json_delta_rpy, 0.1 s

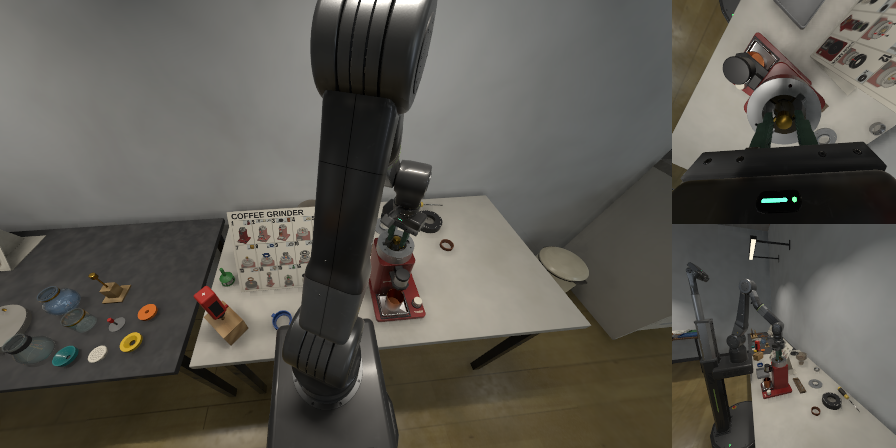R 364 -231 254, 0 0 -100, 70 72 0, 30. Base. Camera -89 -8 816, 69 -6 -73, -8 -100 0

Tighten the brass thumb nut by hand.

{}
